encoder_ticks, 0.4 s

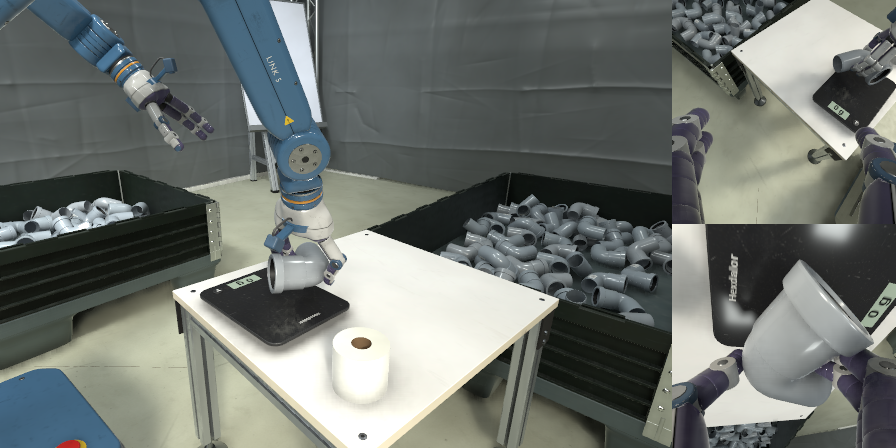R joints 141 13 108 23 -17 -133, 575 -226 477, 31 23 -92, -24 96 16, 56, tips 0 -40 145, 12 33 146, -12 33 146. L joints 162 -1 112 65 -36 -13, 579 98 660, 44 -52 -73, -79 -61 -5, 126, tips 0 75 145, 12 -74 147, -12 -74 147. Torso joints 263. Camera 118 -674 776, 72 61 -33, 65 -76 2
3654,2192,3277,2312,1856,530,56,0,-40,145,12,33,146,-12,33,146,3892,2032,3326,2788,1640,1896,126,0,75,145,12,-74,147,-12,-74,147,263

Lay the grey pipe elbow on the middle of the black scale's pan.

3646,2193,3341,2468,1894,326,41,0,-25,142,12,21,144,-12,21,144,3893,2032,3326,2789,1641,1896,126,0,75,145,12,-74,147,-12,-74,147,263
